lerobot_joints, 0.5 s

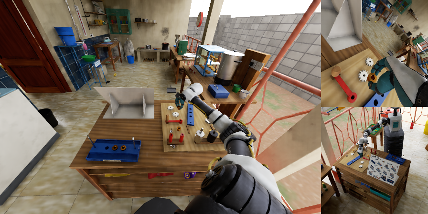R joints 15 65 87 54 -64 17, 483 -609 930, 0 0 -100, 95 -31 0, 24, tips 15 26 124, 24 65 125, 6 65 125, -10 43 56, -22 42 51. Torso joints 319. Base. Head -40 36. Camera 87 -66 1432, 59 -52 -62, -64 -76 3
{"j1.pos": 14.9, "j2.pos": 64.7, "j3.pos": 87.0, "j4.pos": 53.5, "j5.pos": -64.5, "j6.pos": 16.9, "grip.pos": 25, "thumb_x.pos": 15.1, "thumb_y.pos": 25.6, "thumb_z.pos": 124.0, "index_x.pos": 23.6, "index_y.pos": 65.3, "index_z.pos": 125.3, "middle_x.pos": 6.2, "middle_y.pos": 64.8, "middle_z.pos": 125.3, "ring_x.pos": -10.0, "ring_y.pos": 43.2, "ring_z.pos": 56.1, "little_x.pos": -21.8, "little_y.pos": 41.8, "little_z.pos": 51.1, "t1.pos": 319.5, "forward.pos": 0.0, "left.pos": 0.0, "turn_left.pos": 0.0, "pan.pos": -40.1, "tilt.pos": 35.5}

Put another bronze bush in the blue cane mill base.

{"j1.pos": 15.1, "j2.pos": 64.6, "j3.pos": 86.2, "j4.pos": 53.8, "j5.pos": -64.3, "j6.pos": 16.2, "grip.pos": 10, "thumb_x.pos": 15.4, "thumb_y.pos": 39.2, "thumb_z.pos": 120.9, "index_x.pos": 22.6, "index_y.pos": 59.1, "index_z.pos": 123.7, "middle_x.pos": 6.1, "middle_y.pos": 58.4, "middle_z.pos": 122.7, "ring_x.pos": -10.2, "ring_y.pos": 42.7, "ring_z.pos": 55.7, "little_x.pos": -21.4, "little_y.pos": 41.7, "little_z.pos": 51.2, "t1.pos": 319.5, "forward.pos": -48.4, "left.pos": 92.0, "turn_left.pos": 15.8, "pan.pos": -40.1, "tilt.pos": 35.5}
